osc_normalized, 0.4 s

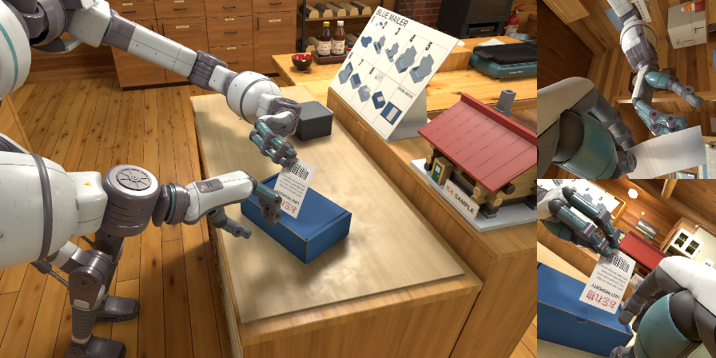R 644 -362 900, 45 20 -87, 79 35 50, 30, tips 22 32 153, 30 83 155, 6 83 154. L 712 -233 961, 44 -89 -11, 72 42 -55, 0, tips 21 -53 152, 30 -69 154, 6 -69 154. Base. Camera 675 -920 1388, -1 82 -57, 100 0 -1

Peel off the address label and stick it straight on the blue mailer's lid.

[0.000, 0.000, 0.000, 0.000, 0.000, 0.000, 0.49, 0.000, 0.000, 0.000, 0.000, 0.000, 0.000, 0.000, 0.000, 0.000, -0.010, -0.013, -0.091, -0.034, 0.010, -0.045, 1.00, 0.000, 0.000, 0.000, 0.000, 0.000, 0.000, 0.000, 0.000, 0.000, 0.000, 0.000, 0.000]
